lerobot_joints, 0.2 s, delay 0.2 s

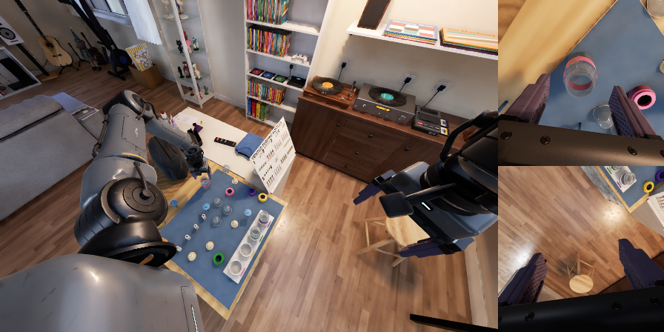R joints 150 -7 -130 86 -44 63 -172, 461 47 1424, 0 0 -100, 0 100 0, 94. L joints 36 92 -100 85 -25 6 -27, 165 660 899, 0 0 -100, 91 -40 0, 78. Torso joints 774. Base. Camera 191 66 1738, 25 53 -81, 91 -42 0
{"right_j1.pos": 150.0, "right_j2.pos": -6.8, "right_j3.pos": -129.7, "right_j4.pos": 85.7, "right_j5.pos": -43.8, "right_j6.pos": 62.5, "right_j7.pos": -172.4, "right_grip.pos": 100, "left_j1.pos": 35.6, "left_j2.pos": 91.7, "left_j3.pos": -100.4, "left_j4.pos": 84.7, "left_j5.pos": -25.3, "left_j6.pos": 6.2, "left_j7.pos": -27.1, "left_grip.pos": 83, "t1.pos": 774.1, "forward.pos": 0.0, "left.pos": 0.0, "turn_left.pos": 0.0}

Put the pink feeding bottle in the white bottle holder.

{"right_j1.pos": 150.0, "right_j2.pos": -6.8, "right_j3.pos": -129.7, "right_j4.pos": 85.7, "right_j5.pos": -43.8, "right_j6.pos": 62.5, "right_j7.pos": -172.4, "right_grip.pos": 100, "left_j1.pos": 32.9, "left_j2.pos": 86.3, "left_j3.pos": -102.0, "left_j4.pos": 79.5, "left_j5.pos": -21.1, "left_j6.pos": 6.7, "left_j7.pos": -25.6, "left_grip.pos": 83, "t1.pos": 774.0, "forward.pos": 0.0, "left.pos": -0.1, "turn_left.pos": 0.0}
